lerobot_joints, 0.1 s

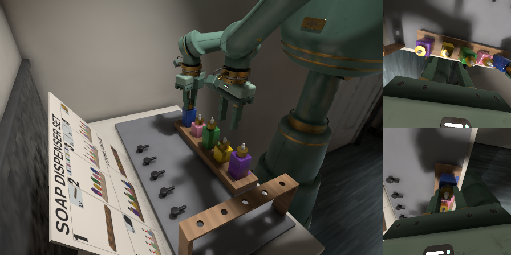R joints 0 4 -2 86 36 -104 102, 334 -256 133, 0 0 -100, -93 -37 0, 29. L joints 73 -9 -134 72 -111 54 -104, 333 -34 185, 0 0 -100, 0 -100 0, 45. Torso joints 672. Base. Camera 687 368 493, -42 -73 -54, -88 48 4
{"right_j1.pos": 0.0, "right_j2.pos": 3.9, "right_j3.pos": -1.8, "right_j4.pos": 85.9, "right_j5.pos": 36.3, "right_j6.pos": -103.6, "right_j7.pos": 102.4, "right_grip.pos": 27, "left_j1.pos": 73.2, "left_j2.pos": -9.2, "left_j3.pos": -134.3, "left_j4.pos": 72.1, "left_j5.pos": -110.6, "left_j6.pos": 54.2, "left_j7.pos": -103.8, "left_grip.pos": 41, "t1.pos": 671.6, "forward.pos": 0.0, "left.pos": 0.0, "turn_left.pos": 0.0}

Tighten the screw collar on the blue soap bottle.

{"right_j1.pos": 0.2, "right_j2.pos": 1.1, "right_j3.pos": 1.6, "right_j4.pos": 85.6, "right_j5.pos": 33.6, "right_j6.pos": -103.8, "right_j7.pos": 110.7, "right_grip.pos": 0, "left_j1.pos": 73.1, "left_j2.pos": -9.3, "left_j3.pos": -134.3, "left_j4.pos": 72.0, "left_j5.pos": -110.6, "left_j6.pos": 54.2, "left_j7.pos": -103.8, "left_grip.pos": 41, "t1.pos": 671.5, "forward.pos": 0.2, "left.pos": 0.2, "turn_left.pos": 0.0}
